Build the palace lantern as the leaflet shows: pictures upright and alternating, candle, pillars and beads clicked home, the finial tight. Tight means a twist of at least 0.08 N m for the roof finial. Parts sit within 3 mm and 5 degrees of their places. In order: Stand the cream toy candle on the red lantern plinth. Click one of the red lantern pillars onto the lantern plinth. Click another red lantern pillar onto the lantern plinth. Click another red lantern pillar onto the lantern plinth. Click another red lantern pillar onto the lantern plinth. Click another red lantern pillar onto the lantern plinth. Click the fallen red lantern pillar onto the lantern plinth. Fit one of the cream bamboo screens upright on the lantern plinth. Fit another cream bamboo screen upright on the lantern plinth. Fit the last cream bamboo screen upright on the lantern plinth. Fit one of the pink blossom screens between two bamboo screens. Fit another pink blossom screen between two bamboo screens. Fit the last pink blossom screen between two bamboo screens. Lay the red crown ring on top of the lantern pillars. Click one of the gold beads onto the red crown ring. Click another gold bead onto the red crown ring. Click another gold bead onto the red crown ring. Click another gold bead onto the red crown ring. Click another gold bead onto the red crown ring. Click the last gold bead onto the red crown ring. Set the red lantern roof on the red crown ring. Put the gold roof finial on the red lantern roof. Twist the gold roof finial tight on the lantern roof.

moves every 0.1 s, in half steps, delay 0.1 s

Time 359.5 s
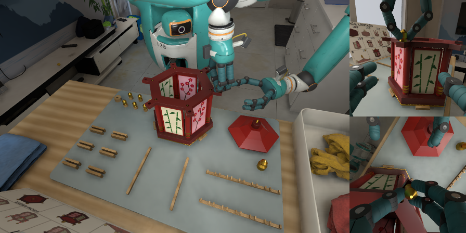C548 R524583362507600496533494406005t500489645i512513647m488508645e452519394 L545598368402500481481500598089t500554645i512447646m488447647e619525389

hold
R500500500m500495498
hold
hold
hold
hold
hold
hold
R500498500
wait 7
Rt500507497i500490496m500498499
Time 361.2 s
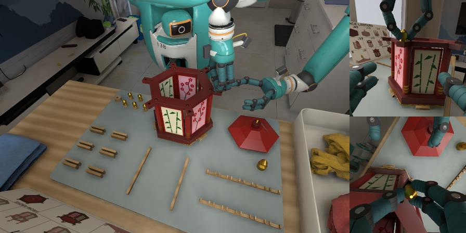C548 R524583362507600496533494406005t500489645i512513647m488508645e452519394 L545598368402500481481500598089t500554645i512447646m488447647e619525389

Rt500501500i500499500m500499500
Rt500498500i500501500m500501500
Rt500497500i500502500m500503500
Rt500497500i500503500m500504500
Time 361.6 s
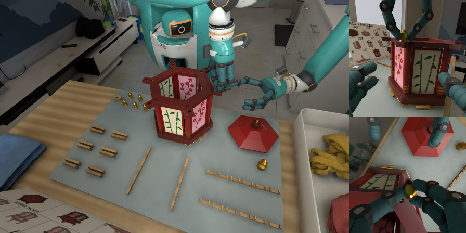C548 R524583362507600496533494406008t500487645i512515647m488509646e452519394 L545598368402500481481500598089t500554645i512447646m488447647e619525389

Rt500494500i500505499m500508500
Ri500505499m500509501
Ri500502500
Rm500503501
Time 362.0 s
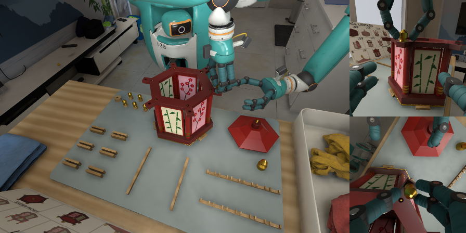C548 R524583362507600496533494406021t500481645i512520646m488518646e452518394 L545598368402500481481500598089t500554645i512447646m488447647e619525389

Ri500499500
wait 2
R500490500
R500476500
R496460502
R488450504
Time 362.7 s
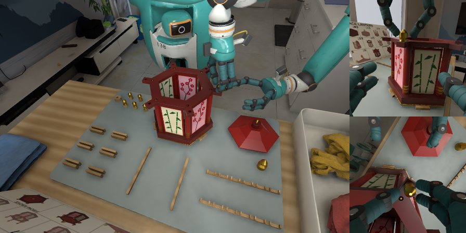C548 R524580362507600496533494406022t500480645i512520646m488519647e452517394 L545598368402500481481500598089t500554645i512447646m488447647e619525389

R466456514500498500500
R434478529
R412494537500498498500e396484505
R404500541500496496500
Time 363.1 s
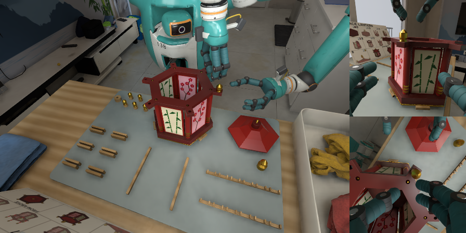C548 R514572366507600495534493406022t500480645i512520646m488519647e437512395 L545598368402500481481500598089t500554645i512447646m488447647e619525389

R404502541500496498500
R406500541500496498500
R404500543e398494533
R402500543502498498500
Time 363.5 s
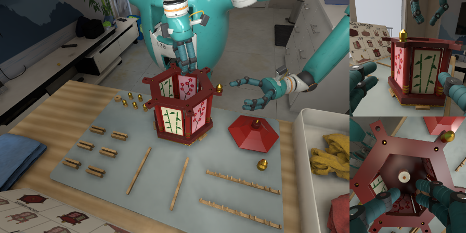C548 R496572373510599494536491407022t500480645i512520646m488519647e419511398 L545598368402500481481500598089t500554645i512447646m488447647e619525389

R402502541502496498500
R404500539
R404502539500498498500
R406506539500496498500e413504571
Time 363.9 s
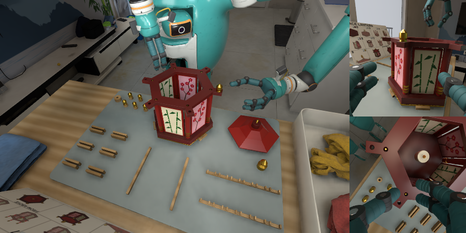C548 R473572383512599494538490408022t500480645i512520646m488519647e392512412 L545598368402500481481500598089t500554645i512447646m488447647e619525389

R412522537
R420542533500496498500
R432562529500496498500
R440574527500496498500
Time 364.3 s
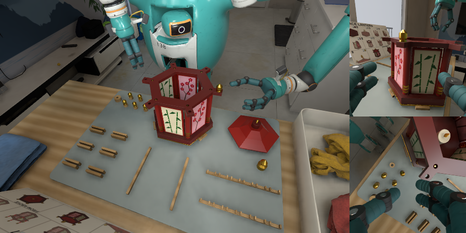C548 R454579391514599494540489409022t500480645i512520646m488519647e377517426 L545598368402500481481500598089t500554645i512447646m488447647e619525389

R458582518500496498500
R478592506500496498500
R498594496e498550490
R512592492500498498500
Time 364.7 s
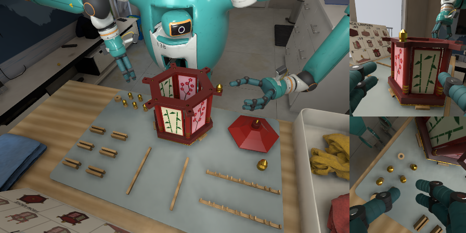C548 R447597394516599495542488410022t500480645i512520646m488519647e372528430 L545598368402500481481500598089t500554645i512447646m488447647e619525389

R520582488
R528572484
R530556480
R528546482
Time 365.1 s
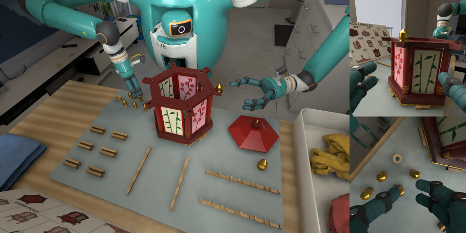C548 R452614391517598495543488410022t500480645i512520646m488519647e377539423 L545598368402500481481500598089t500554645i512447646m488447647e619525389

R520534488
R512520492
R506510496
R502504498
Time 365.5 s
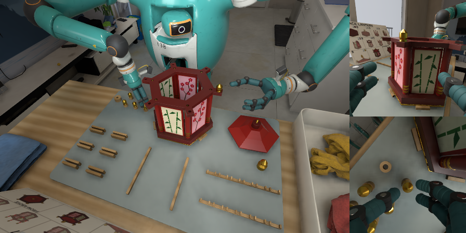C548 R456620388516598495543488410022t500480645i512520646m488519647e380543420 L545598368402500481481500598089t500554645i512447646m488447647e619525389

hold
hold
hold
R500504502
R498510504
